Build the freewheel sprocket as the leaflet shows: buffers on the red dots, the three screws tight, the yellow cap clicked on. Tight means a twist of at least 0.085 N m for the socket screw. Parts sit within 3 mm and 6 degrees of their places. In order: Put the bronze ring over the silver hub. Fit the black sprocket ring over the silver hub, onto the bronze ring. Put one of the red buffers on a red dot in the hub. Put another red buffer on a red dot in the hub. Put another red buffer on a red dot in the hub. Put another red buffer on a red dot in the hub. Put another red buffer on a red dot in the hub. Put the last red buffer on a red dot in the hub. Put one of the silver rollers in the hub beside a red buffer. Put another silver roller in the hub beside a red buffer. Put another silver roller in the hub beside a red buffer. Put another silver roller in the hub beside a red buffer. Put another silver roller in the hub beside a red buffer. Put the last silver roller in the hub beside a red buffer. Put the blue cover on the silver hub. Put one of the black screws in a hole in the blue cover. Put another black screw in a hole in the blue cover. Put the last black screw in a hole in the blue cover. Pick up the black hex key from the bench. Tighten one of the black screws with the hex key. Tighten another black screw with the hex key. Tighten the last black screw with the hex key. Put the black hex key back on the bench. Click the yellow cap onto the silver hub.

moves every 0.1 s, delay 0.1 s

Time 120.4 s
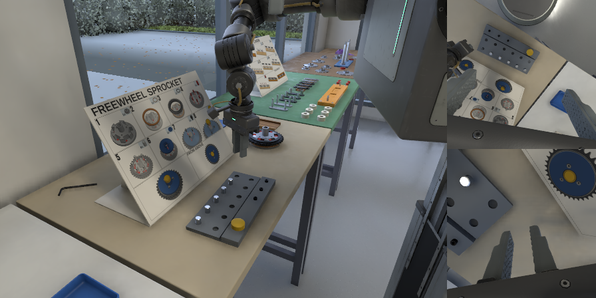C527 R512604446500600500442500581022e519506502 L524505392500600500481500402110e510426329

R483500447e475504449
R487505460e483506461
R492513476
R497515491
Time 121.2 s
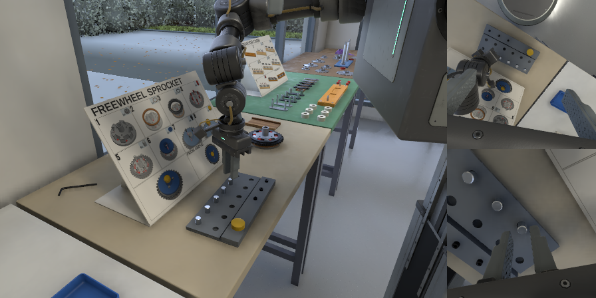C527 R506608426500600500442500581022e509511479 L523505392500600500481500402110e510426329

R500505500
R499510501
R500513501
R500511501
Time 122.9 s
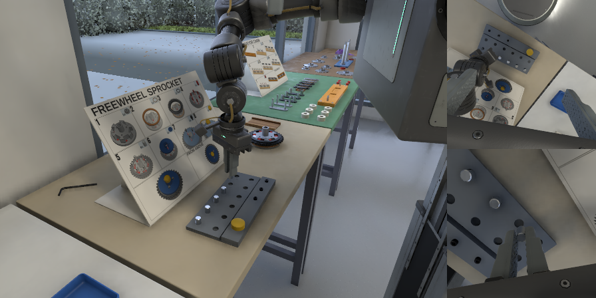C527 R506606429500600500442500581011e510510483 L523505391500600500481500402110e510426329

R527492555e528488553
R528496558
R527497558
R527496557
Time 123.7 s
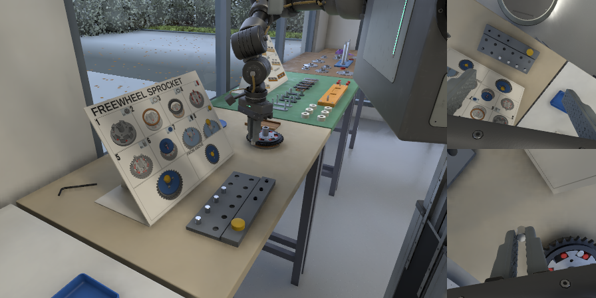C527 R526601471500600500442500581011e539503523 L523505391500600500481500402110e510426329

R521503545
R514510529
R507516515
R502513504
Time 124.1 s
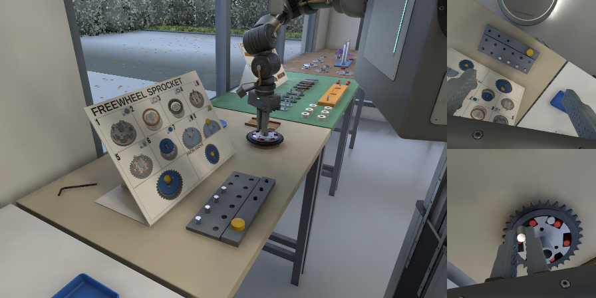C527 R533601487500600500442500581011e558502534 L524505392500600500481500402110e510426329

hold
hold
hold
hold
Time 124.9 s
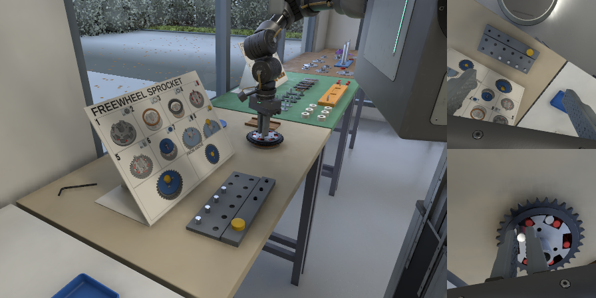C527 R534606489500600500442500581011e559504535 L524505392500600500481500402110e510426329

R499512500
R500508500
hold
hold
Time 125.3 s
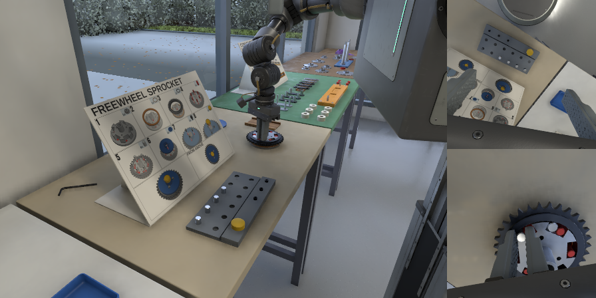C527 R534610489500600500442500581011e558507534 L523505392500600500481500402110e510426329

hold
R500500500500500500510
R500500500500500500506
hold
hold
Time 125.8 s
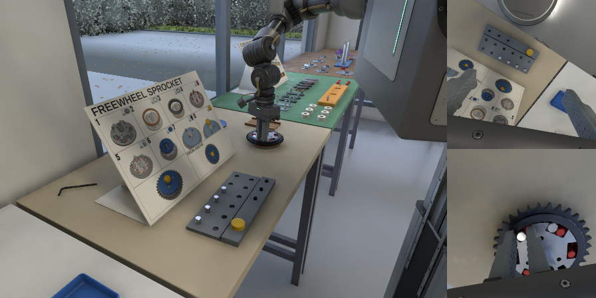C527 R534610489500600500442500581014e558507534 L523505392500600500481500402110e510426329

R499495497
R497486493
R491483481500500500505
R484488465e460495480
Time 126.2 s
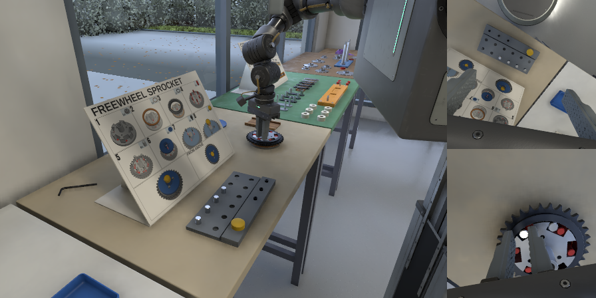C527 R533607487500600500442500581017e558506534 L524505392500600500481500402110e510426329

R478495451e443499467
R474498445
R473498444
R475498445
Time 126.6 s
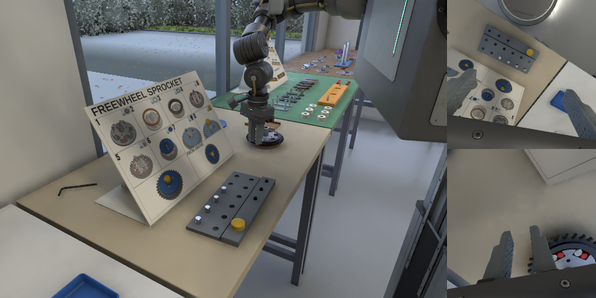C527 R525605470500600500442500581022e540505523 L523505392500600500481500402110e510426329

R475497445
R476498446
R475498446e462500448
R475498446e466498447
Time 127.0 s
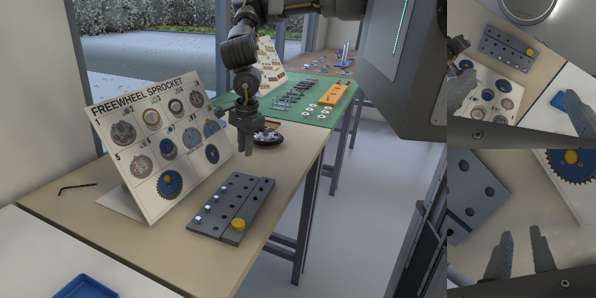C527 R516605449500600500442500581022e522507505 L524505392500600500481500402110e510426329

R474498445
R475498445
R476499448
R479501454
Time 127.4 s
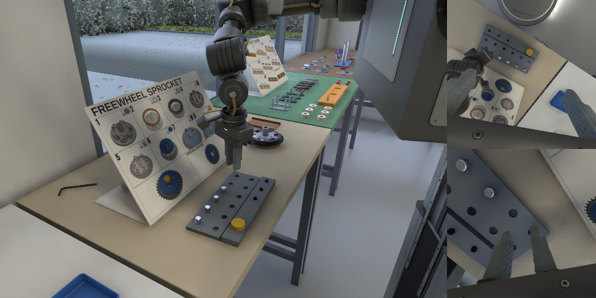C527 R506604428500600500442500581022e510507484 L523505391500600500481500402110e510426329

R484506466
R491513480
R496514492
R499509499
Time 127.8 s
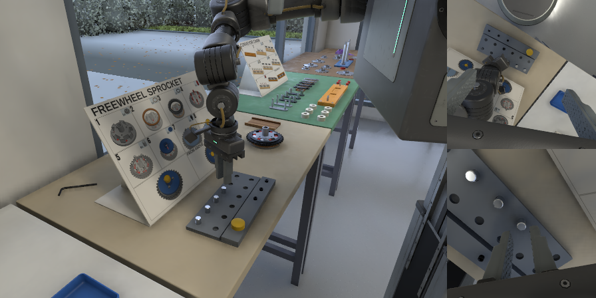C527 R501607416500600500442500581022e506510470 L523505391500600500481500402110e510426329

hold
hold
hold
R500505500
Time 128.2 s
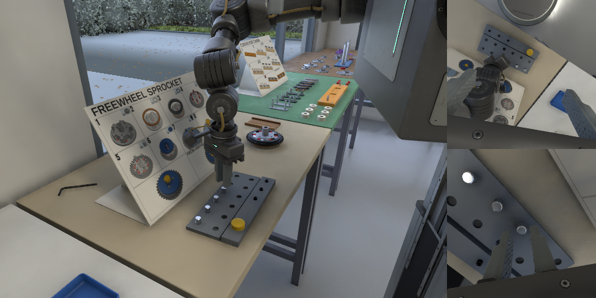C527 R501608416500600500442500581022e506512470 L524505392500600500481500402110e510426329

R500510500
R501513500e501508499
R500511500e500504497
R500507500e500502499
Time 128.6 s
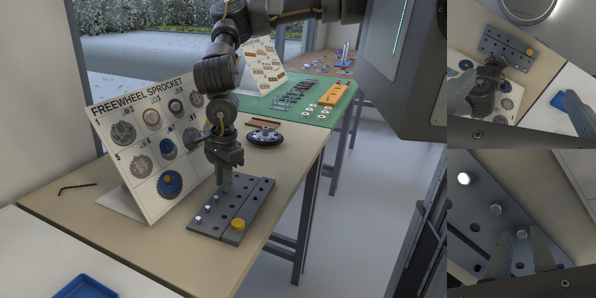C527 R501612416500600500442500581022e506514469 L523505392500600500481500402110e510426329

R500503500
hold
R500500500500500500477
hold
hold
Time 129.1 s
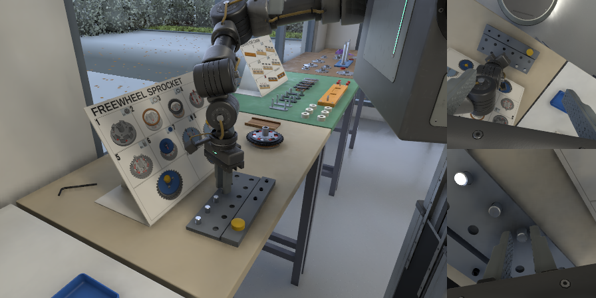C527 R501613416500600500442500581022e506515469 L523505391500600500481500402110e510426329

hold
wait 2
R501498500
R501488501
R502478504
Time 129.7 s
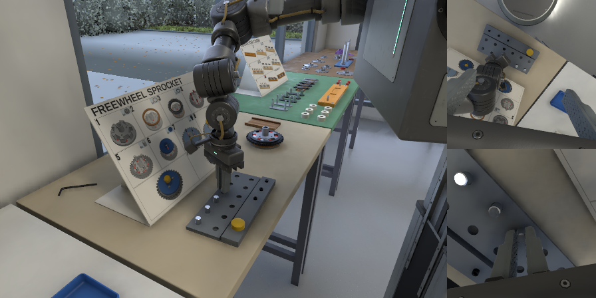C527 R501613416500600500442500581011e506515469 L523505391500600500481500402110e510426329

R509473515
R517477529
R525485542
R529493549e518493548
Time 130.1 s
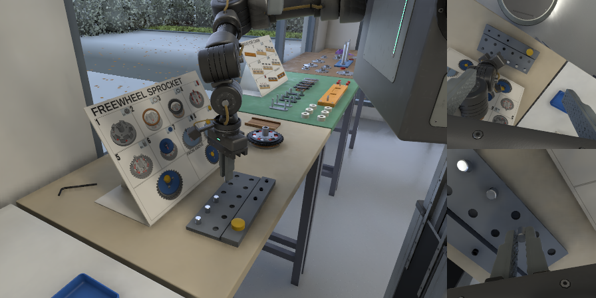C527 R504605421500600500442500581011e507509475 L523505391500600500481500402110e510426329

R531497552e522494551
R531497552e526494551
R531497552e531497552
R531497551e535497552
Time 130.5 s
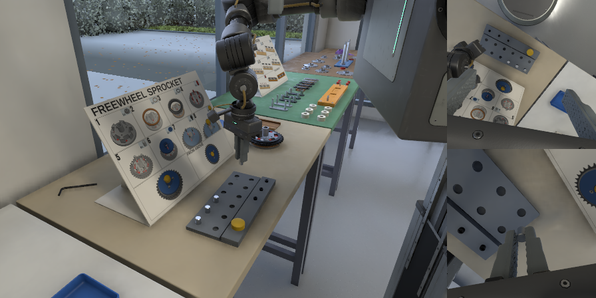C527 R515602440500600500442500581011e515506494 L523505392500600500481500402110e510426329

R531498551e539496550
R531498552e544494550
R531498552
R531498552
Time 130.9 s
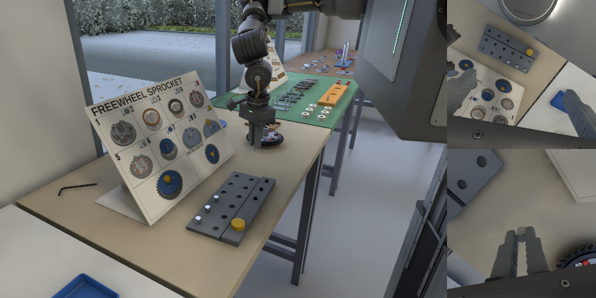C527 R525601457500600500442500581011e529505514 L523505391500600500481500402110e510426329

R531497551
R530497549
R527500545
R523505538
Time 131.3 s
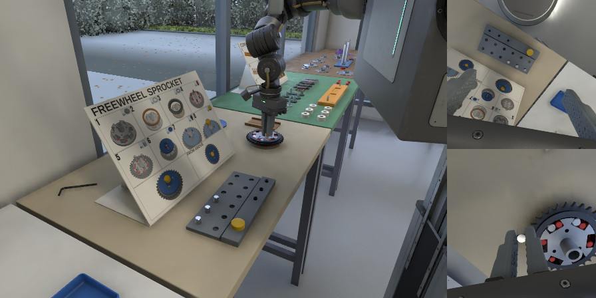C527 R536601477500600500442500581011e553503532 L523505392500600500481500402110e510426329

R515512524
R507515512
R501512503e501504500
Re498499500
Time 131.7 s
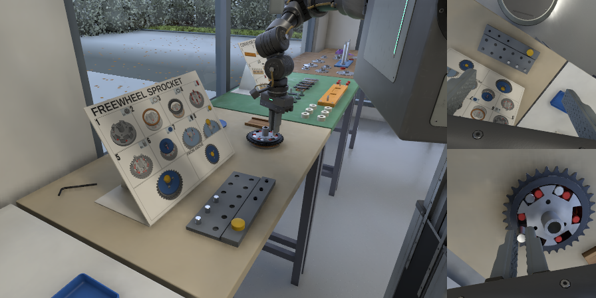C527 R544604490500600500442500581011e568505538 L524505392500600500481500402110e510426329

hold
hold
hold
hold
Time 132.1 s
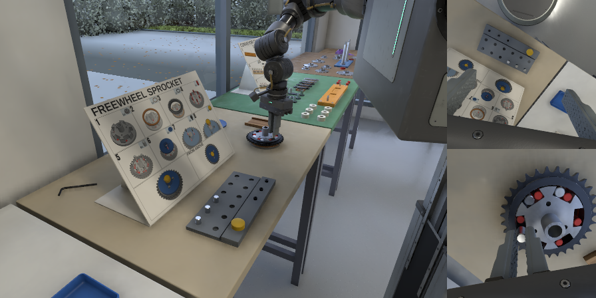C527 R544605490500600500442500581011e567505538 L523505391500600500481500402110e510426329

R499504499
R499509499
R499513499
R500512500
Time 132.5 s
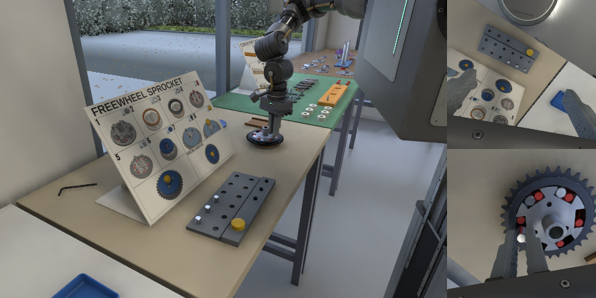C527 R544607490500600500442500581011e567506537 L524505392500600500481500402110e510426329

R501508500
hold
hold
hold
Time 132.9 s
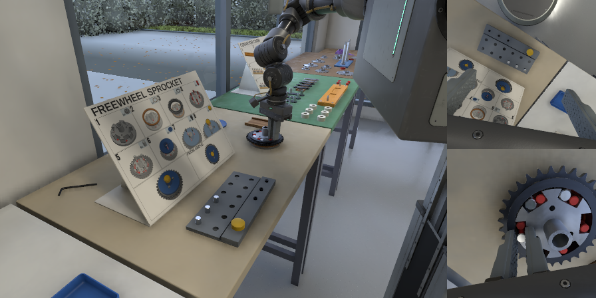C527 R544610490500600500442500581011e566508537 L524505392500600500481500402110e510426329

R499499499500500500510
R499500499500500500506
R500500500
hold
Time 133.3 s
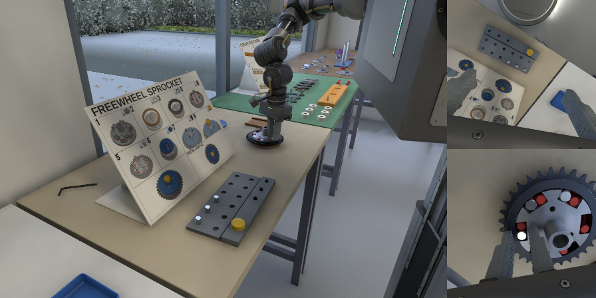C527 R544610490500600500442500581017e566508537 L523505392500600500481500402110e510426329

R500498499
R497491494
R492484487500500500505
R483485471
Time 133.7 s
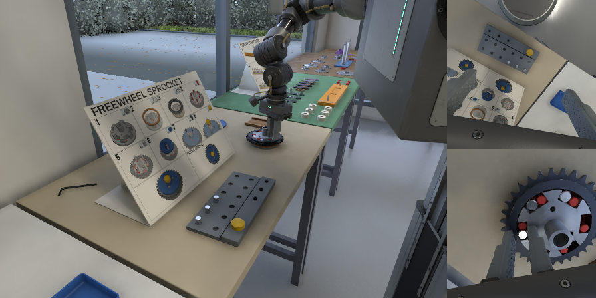C527 R543609489500600500442500581017e566507537 L524505392500600500481500402110e510426329

R475491457
R470497447
R468498445e431503455
R468499444e435501451
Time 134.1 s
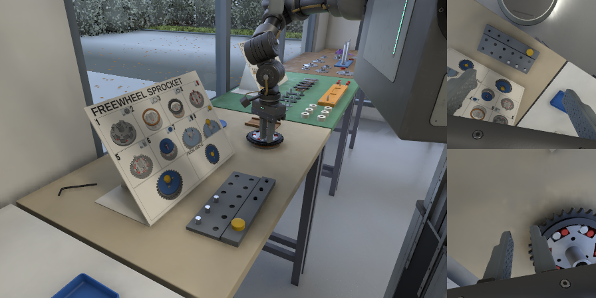C527 R534605473500600500442500581022e548507528 L523505392500600500481500402110e510426329

R468498445e442499449
R469498445
R469498446
R469498445
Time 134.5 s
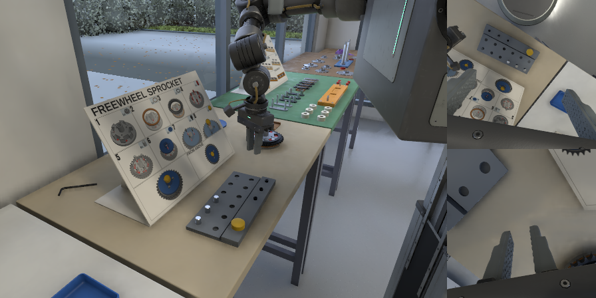C527 R522605452500600500442500581022e525508509 L524505392500600500481500402110e510426329

R469498446
R469498445e471499446
R469498445e475498447
R468498445e479499447
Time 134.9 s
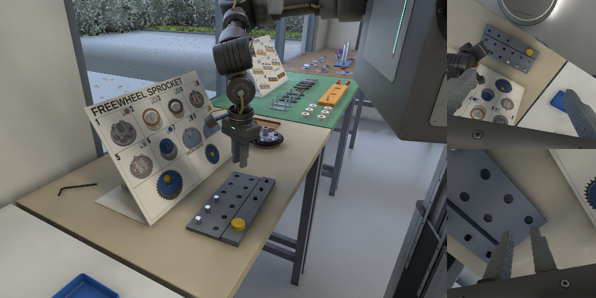C527 R511604431501600500442500581022e512508488 L523505392500600500481500402110e510426329

R469498447e483500447
R472500451e487501451
R476503457e491502457
R484510471
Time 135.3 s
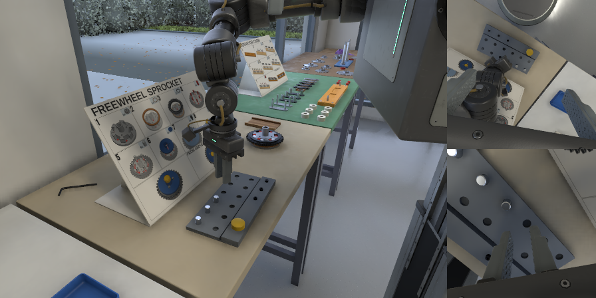C527 R499604412501600500442500581022e505508468 L523505391500600500481500402110e510426329

R491515485
R498513497
hold
hold
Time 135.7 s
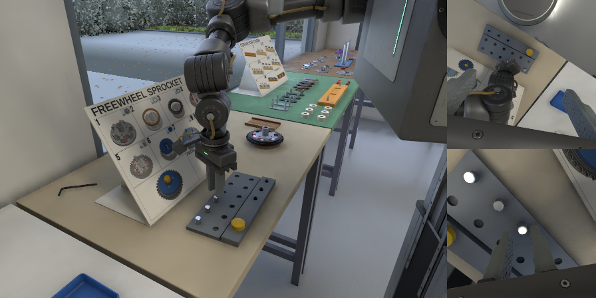C527 R496608406501600500442500581022e504511459 L523505391500600500481500402110e510426329

hold
hold
R500505499
R500510500
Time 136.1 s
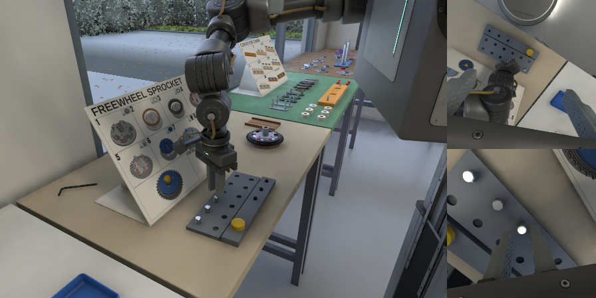C527 R496608406500600500442500581022e504512459 L524505392500600500481500402110e510426329

R500513501
R500511501
R500507500
hold
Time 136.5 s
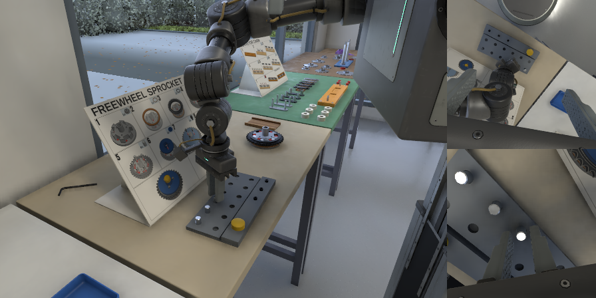C527 R496613406500600500442500581022e504515459 L523505392500600500481500402110e510426329

hold
R500500500500500501477
hold
hold
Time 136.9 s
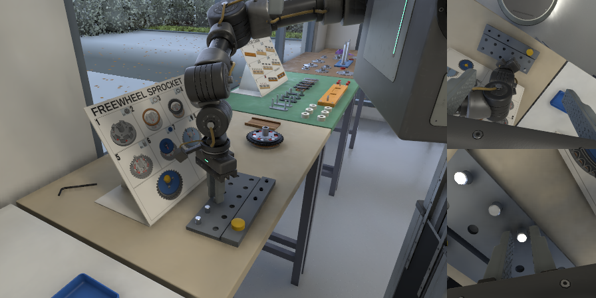C527 R496613406500600500442500581014e504515459 L523505391500600500481500402110e510426329

hold
R500498500
R501487501
R502476504
R510472517
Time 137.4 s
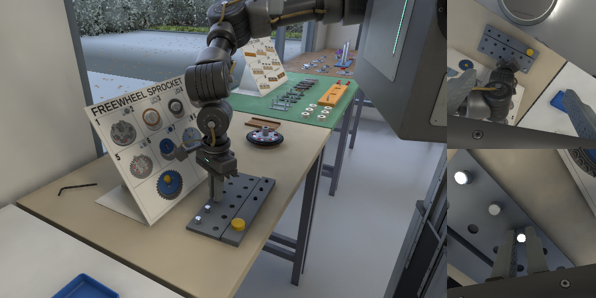C527 R496613406499600500442500581011e504514459 L523505392500600500481500402110e510426329

R518476532e504481536
R526484546500500499500e509486548
R529490553e513488552
R532495555
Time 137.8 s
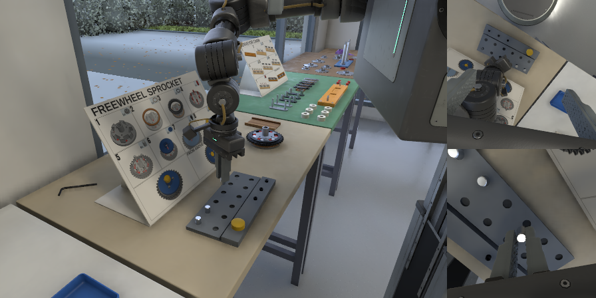C527 R502603416499600500442499581011e506507471 L523505391500600500481500402110e510426329

R532495556
R532495555
R531494555
R531495555
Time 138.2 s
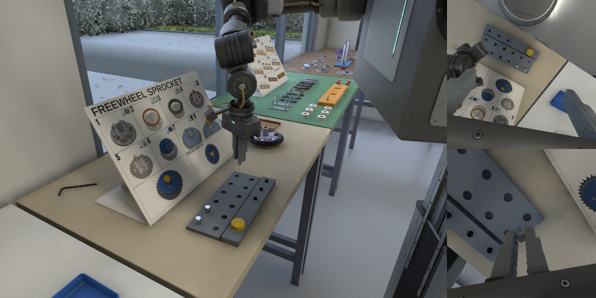C527 R512601435499600500442500581011e513505492 L523505392500600500481500402110e510426329

R531495555e539491554
R531495555
R531494555
R532494555
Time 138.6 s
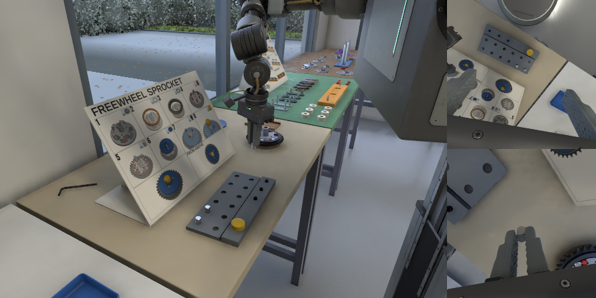C527 R525598458500600500442500581011e528503513 L523505392500600500481500402110e510426329

R531494554
R531495555
R531495554
R530495552
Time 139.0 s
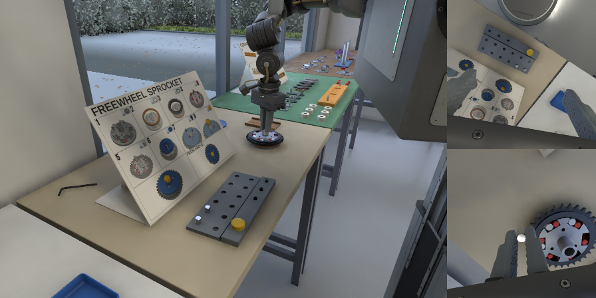C527 R536596479500600500442500581011e552501532 L523505392500600500481500402110e510426329

R527498547
R520510535
R512522522e525507505
R505527510e505508501
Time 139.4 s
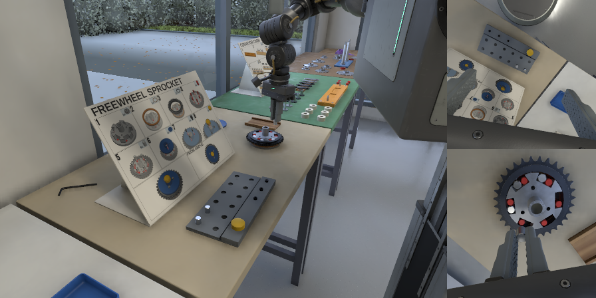C527 R547596497500600499442500581011e579500541 L524505392500600500481500402110e510426329

R501523503
R499514500
hold
hold
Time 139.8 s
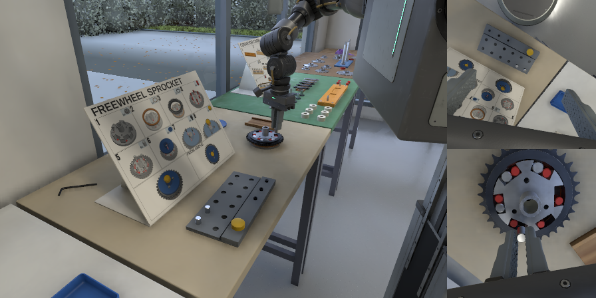C527 R548605500500600500442500581011e579504541 L523505392500600500481500402110e510426329

hold
R500500499
R499503499
R499507499
